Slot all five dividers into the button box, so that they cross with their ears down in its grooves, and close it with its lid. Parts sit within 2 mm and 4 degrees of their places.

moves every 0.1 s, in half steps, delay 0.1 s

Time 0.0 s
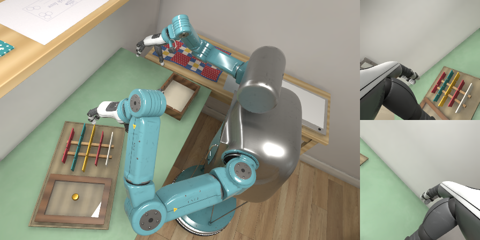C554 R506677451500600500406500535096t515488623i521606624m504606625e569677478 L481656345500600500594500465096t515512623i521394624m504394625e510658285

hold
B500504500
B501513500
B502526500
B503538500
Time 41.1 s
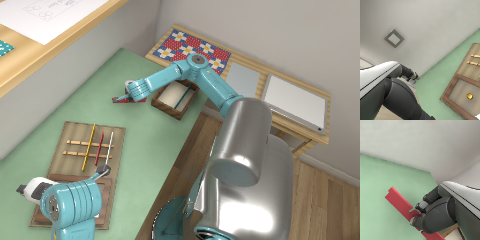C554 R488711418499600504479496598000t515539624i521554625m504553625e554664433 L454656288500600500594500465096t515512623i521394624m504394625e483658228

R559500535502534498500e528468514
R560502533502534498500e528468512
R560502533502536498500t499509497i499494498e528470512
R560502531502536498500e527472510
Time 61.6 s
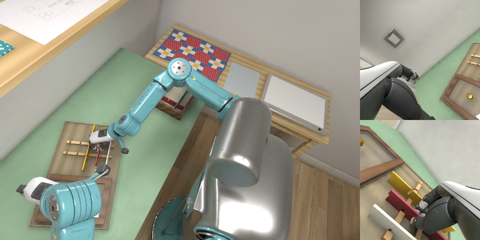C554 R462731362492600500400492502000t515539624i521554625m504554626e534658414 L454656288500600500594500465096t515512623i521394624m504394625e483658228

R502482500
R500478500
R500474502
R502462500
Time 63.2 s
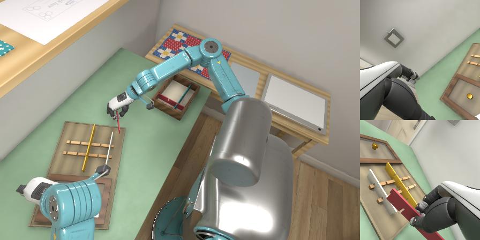C554 R478711393493600498405493468000t515539624i521554625m504553626e563646436 L454656288500600500594500465096t515512623i521394624m504394625e483658228

R549500566500476498500
R551502566500476498500e560522521
R553502565500474498500
R555500565500474500500
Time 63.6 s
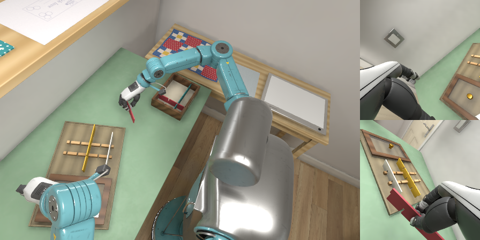C554 R489711407495600497412494453000t515539624i521554625m504553626e577651442 L454655288500600500594500465096t515512623i521394624m504394625e483658228

R555502565502476498500
R553502563502476498500
R556502557500476498500
R558502555500476498500
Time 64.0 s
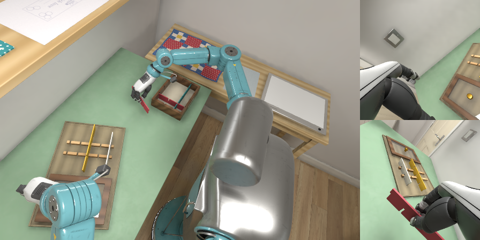C554 R501711420496600496422494438000t515539624i521554625m504553626e589656444 L454656288500600500594500465096t515512623i521394624m504394625e484658228

R560502556502476500500
R560504556502476500500
R563502554500476498500
R565502552500476498500
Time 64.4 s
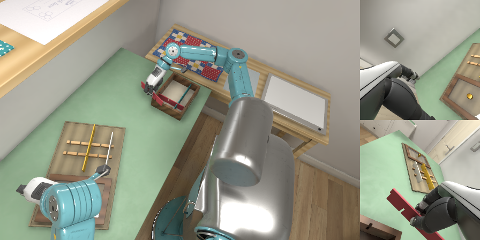C554 R514711432496600496434494425000t515539624i521554625m504553626e598659445 L454656288500600500594500465096t515512623i521394624m504394625e484657228

R566500548500476498500
R570500543502476498500
R575502540502476498500
R574504533500482498500
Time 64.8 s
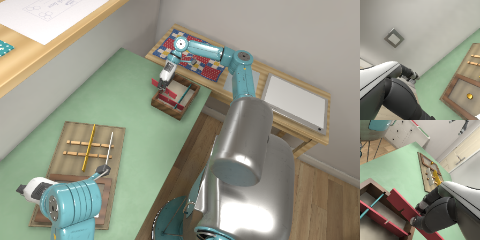C554 R529712442497600496448495415000t515539624i521554625m504553626e605661444 L454656288500600500594500465096t515512623i521394624m504394625e484657228

R570508529500488498500
R561514523
R548518519
R530520513
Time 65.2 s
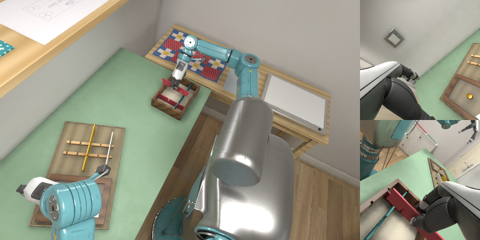C554 R543714447498600496455495411000t515539624i521554625m504553626e613662443 L454656288500600500594500465096t515512623i521394624m504394625e484657228

R517520507
R506514501e504510499
hold
hold
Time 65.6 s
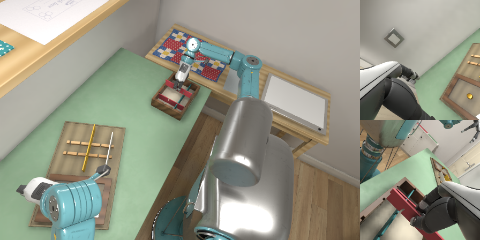C554 R546717448498600496455496411000t515539624i521554625m504553626e616663442 L454656288500600500594500465096t515512623i521394624m504394625e483658228

R500498500
hold
R500502498500498502500
R501502496499492504500
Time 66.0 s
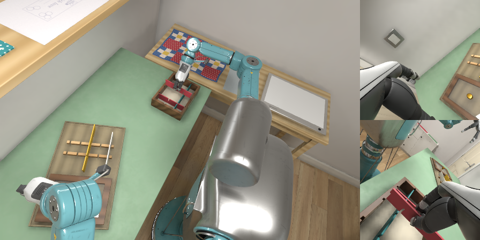C554 R546717448498600496455496411000t515539624i521554625m504553626e616664442 L454655288500600500594500465096t515512623i521394624m504394625e483658228

R501504494501492504500
R501506496
R500510498500498500500
R498512500
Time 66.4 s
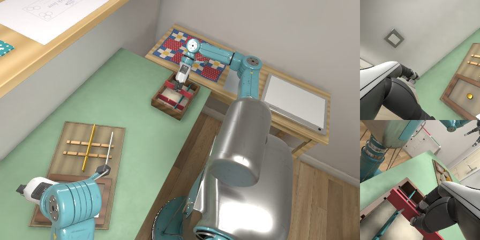C554 R546718448496600497459495409000t515539624i521554625m504553626e617664442 L454656288500600500594500465096t515512623i521394624m504394625e483658228

R498512500
R500510500
R500508500
hold
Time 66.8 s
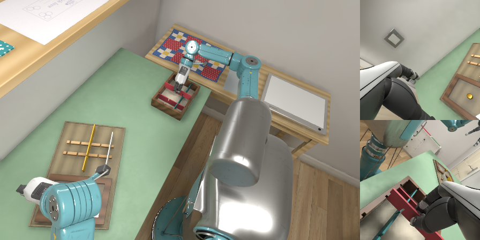C554 R546720447496600496459495409000t515539624i521554625m504553626e616664442 L454656288500600500594500465096t515512623i521394624m504394625e483658228

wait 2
R500502500
R500506500
R500508500
R502510502
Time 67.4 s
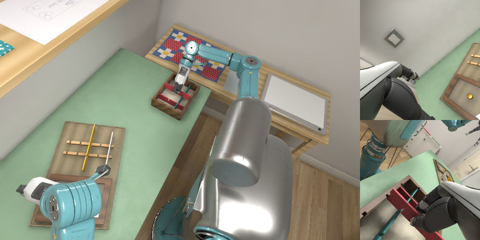C554 R546721447496600496459495409000t515539624i521554625m504553626e616664442 L454656288500600500594500465096t515512623i521394624m504394625e483658228

R500510502
R500510500
R500510498
R500508498
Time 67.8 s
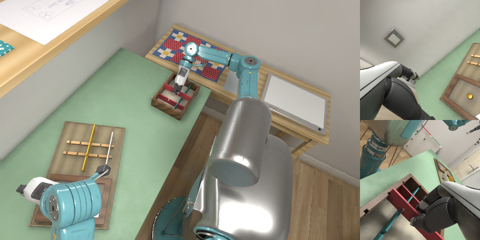C554 R546723448496600496459495409000t515539624i521554625m504553626e616664442 L454656288500600500594500465096t515512623i521394624m504394625e483658228

hold
hold
hold
R500500502
hold
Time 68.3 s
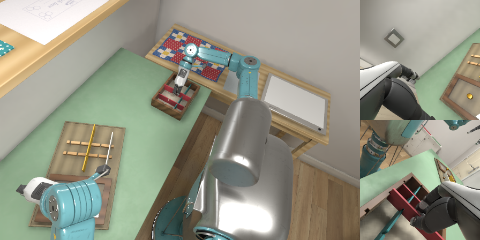C554 R546724447496600496459495409000t515539624i521554625m504553626e615664442 L454656288500600500594500465096t515512623i521394624m504394625e483658228

R500502500
hold
R500504500
R500506500
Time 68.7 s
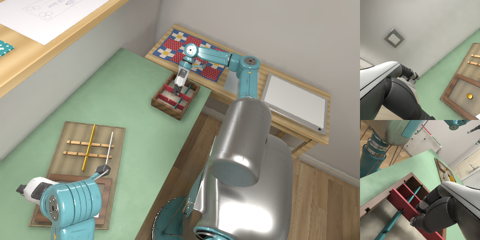C554 R546725448496600496459495409000t515539624i521554625m504553626e615664442 L454656288500600500594500465096t515512623i521394624m504394625e483658228

hold
hold
R500500500502500502500
hold
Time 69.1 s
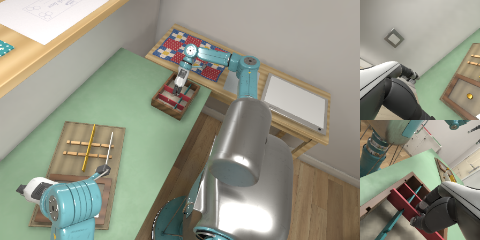C554 R546726448496600496459495409000t515539624i521554625m504553626e615665442 L454656288500600500594500465096t515512623i521394624m504394625e483658228

hold
hold
hold
R500502500498500500500
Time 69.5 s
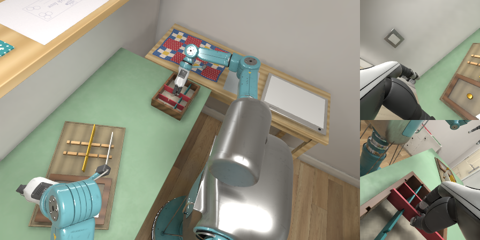C554 R546726448495600497459495409000t515539624i521554625m504553626e616665442 L454656288500600500594500465096t515512623i521394624m504394625e483658228

R500504500
R500506500
R500506500
R500506498
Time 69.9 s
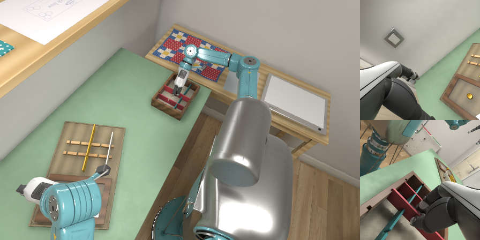C554 R546726448495600496459495409000t515539624i521554625m504553626e615665442 L454656288500600500594500465096t515512623i521394624m504394625e483658228

hold
hold
hold
R500502502
R500506502500500498500
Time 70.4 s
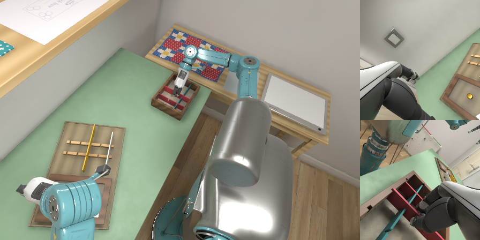C554 R546727448495600496459495409000t515539624i521554625m504553626e615665442 L454656288500600500594500465096t515512623i521394624m504394625e483658228

R498508500
R498510500
R500510502
R502508502
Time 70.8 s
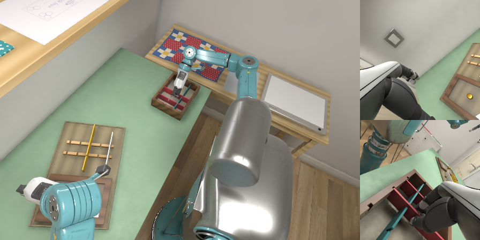C554 R546729448496600496459495409000t515539624i521554625m504553626e614665443 L454656288500600500594500465096t515512623i521394624m504394625e483658228

R500508502
R500506500
hold
hold
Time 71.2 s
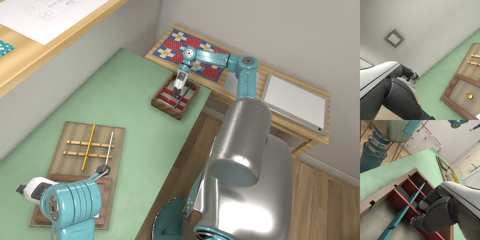C554 R546730448496600496459495409000t515539624i521554625m504553626e614665443 L454656288500600500594500465096t515512623i521394624m504394625e483658228

R500502500t501505499i500497499m500498499
Rt501500500i500499500m500499500
Rt500499500i500501500m500501500
Rt500499500i500502500m500502500
Rt500498500i500503500m500503500
Rt500497500i500503500m500503500
Rt500495500i500505500m500507500
hold
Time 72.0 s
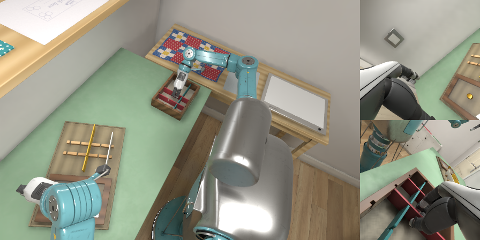C554 R546730448496600496459495409006t516536625i521557626m504556626e614665443 L454656288500600500594500465096t515512623i521394624m504394625e483658228

Rm500504499
hold
hold
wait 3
R500488500
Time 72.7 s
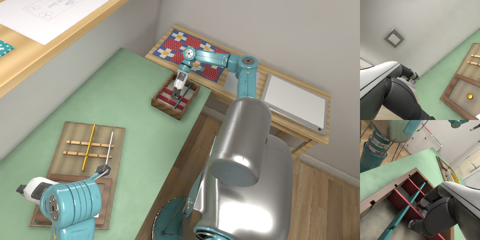C554 R546730448496600496459495409015t516532625i521561626m504562625e614665443 L454656288500600500594500465096t515512623i521394624m504394625e483658228

R502474500
R500456500
R498442500
R490430497
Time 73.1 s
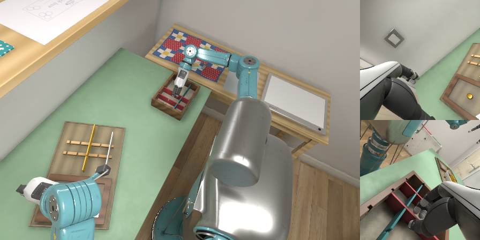C554 R546725448496600496459495409015t516532625i521561626m504562625e615665442 L454656288500600500594500465096t515512623i521394624m504394625e483658228

R477426492500502500500
R452442481500510500500
R430464471498518500500
R416482465498522500500
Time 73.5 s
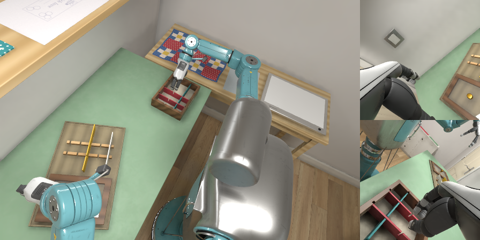C554 R541711446496600497457495410015t516532625i521561626m504562625e614663443 L454655288500600500594500465096t515512623i521394624m504394625e483658228

R414490465500524500500i500501500
R419494461500526500500
R424498456500526502500e463490505
R427500448500526502500
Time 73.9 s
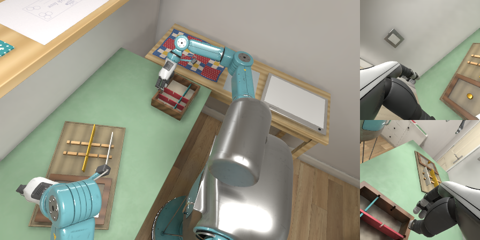C554 R523708438496600497442495419015t516532625i521562626m504562625e604662444 L454656288500600500594500465096t515512623i521394624m504394625e483658228

R428498443500526502500
R428500441498524502500
R430500439498524502500
R435500436500526500500e454486499
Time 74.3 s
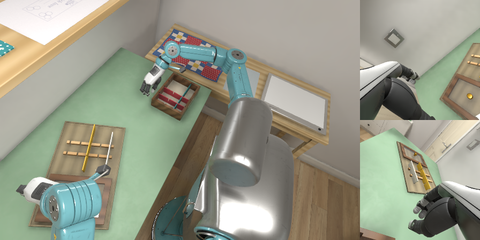C554 R507708427495600497428495431015t516532625i521562626m504562625e596660445 L454656288500600500594500465096t515512623i521394624m504394625e483658228

R437500432500526500500
R436502432500526502500
R436502430500524502500
R440502428500524502500
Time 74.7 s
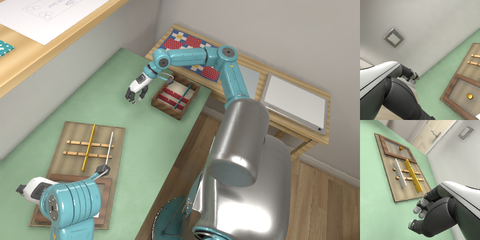C554 R493708413495600498416495446015t516532625i521562626m504562625e584658444 L454656288500600500594500465096t515512623i521394624m504394625e483658229

R442504429500526502500
R444504429500526502500e429476473
R444504429498526502500
R444506427498526502500
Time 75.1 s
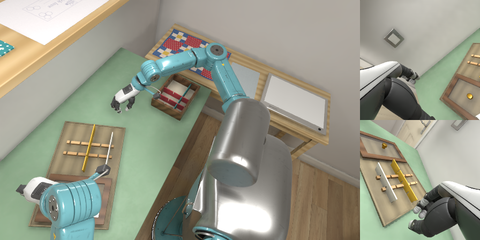C554 R481709398494600499408494462015t516532625i521562626m504562625e570653440 L454656288500600500594500465096t515512623i521394624m504394625e483658228

R444510429500526500500t499499500
R444506429500526500500e422488452
R448504427500526502500
R449504425500526502500
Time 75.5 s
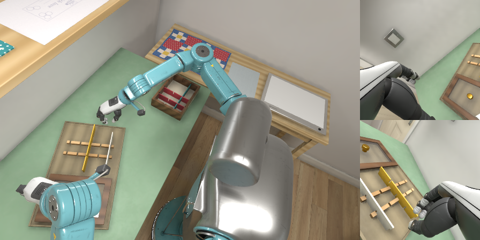C554 R469710383494600499402494480016t515531625i521562626m504562625e553651431 L454656288500600500594500465096t515512623i521394624m504394625e483658228

R449510423498524502500
R451518426500522502500e432508429
R454526432500518502500
R462536446500510500500
